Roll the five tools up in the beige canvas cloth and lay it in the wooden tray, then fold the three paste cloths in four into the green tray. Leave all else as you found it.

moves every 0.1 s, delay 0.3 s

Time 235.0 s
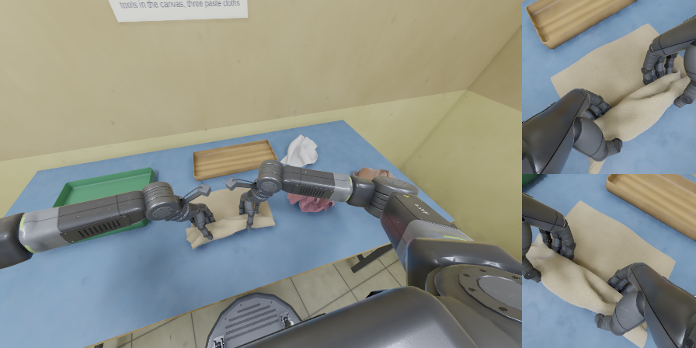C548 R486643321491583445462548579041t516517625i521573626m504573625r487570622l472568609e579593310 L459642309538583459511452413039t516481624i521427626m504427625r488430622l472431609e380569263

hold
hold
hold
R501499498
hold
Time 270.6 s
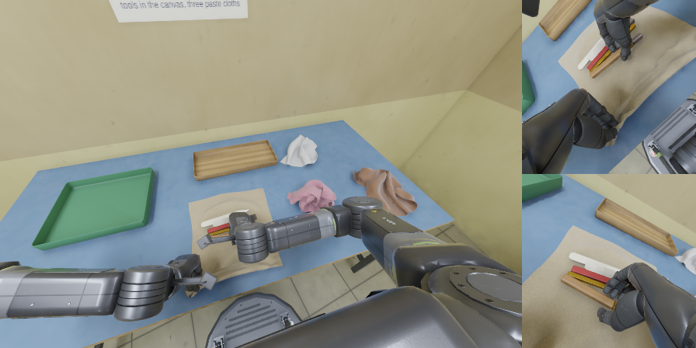C548 R477646310483598495484502599026t515526624i521567626m504567625r487568622l472569610e566607304 L456644271508595471507470405000t514461625i522450626m504454625r487453622l472451609e375575254

hold
Rm501501500
Rt500505500i500494500m500495500r500495500l500494500
R500500501
Rt500505500i500494500m500495500r500495500l500494500
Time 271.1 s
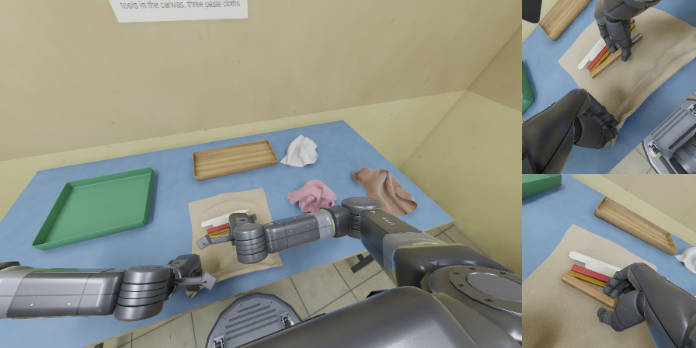C548 R476646310483598495484502599026t515526624i521567626m504567625r487568622l472569610e566607304 L456644271508595471507470405000t514461625i522450626m504454625r487453622l472451609e375575254

Rt500504500i500493500m500495500r500495500l500494500
Rt500504500i500493500m500495500r500495500l500494500
Rt499500500i500498499m500495500r500495500l501494500
Rt500501500i500498499m500499500r500494500l501494500
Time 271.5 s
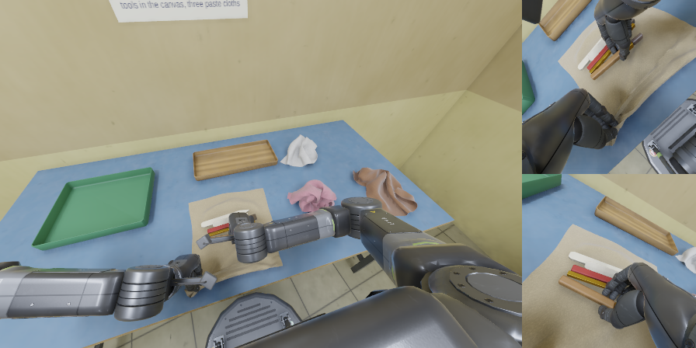C548 R476647310483598495484502599015t515531624i521561626m504561625r487562622l472562610e566607304 L456644271508595471507470405000t514461625i522450626m504454625r487453622l472451609e375575254

Rt500510497i499492497m500497498r500493500
Rt501518495i499488497m500496498r501497499
R501499500t502524492i499486496m500494498r501495498
Rt502523492r501495498
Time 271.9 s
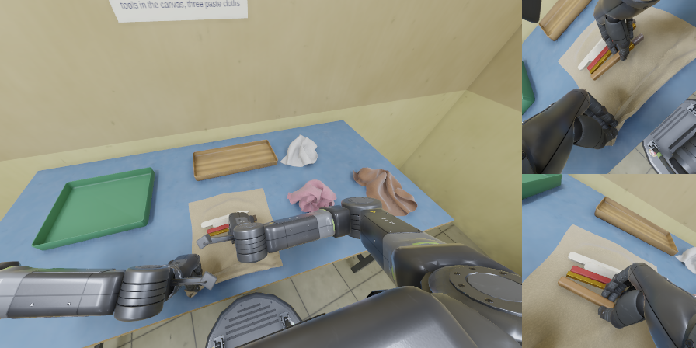C548 R476646310483598495484502599013t515530625i521558626m504559626r487556622l473555610e566607304 L456644271508595471507470405000t514461625i522450626m504454625r487453622l472451609e375575254

Rr500496499l500499500
hold
Rr501496498
hold
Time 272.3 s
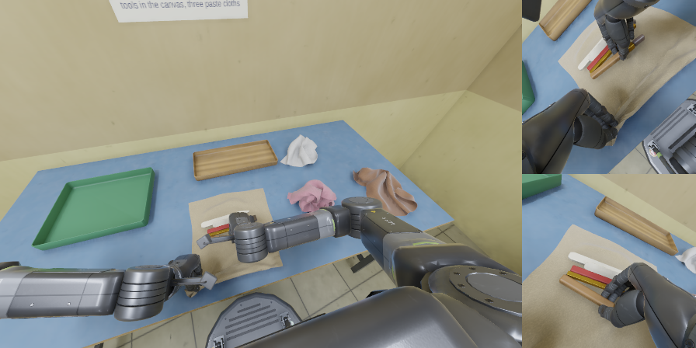C548 R476646310483598495484502599011t516532625i521558626m504558625r487555622l473554610e566607304 L456644271508595471507470405000t514461625i522450626m504454625r487453622l472451609e375575254

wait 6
R500498501
R500495501
R500492502
R500491501501500500500
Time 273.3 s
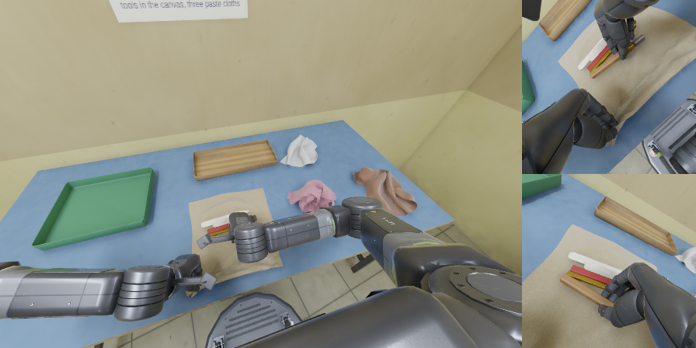C548 R477646310483598495484502599010t516532625i521558627m504558625r488555622l473553610e566607305 L456644271508595471507470405000t514461625i522450626m504454625r487453622l472451609e375575254

R500491502502499500500i499486494m501495497r500498499
R500492501502499501500
R500493502503499501500
R500494502503498501500
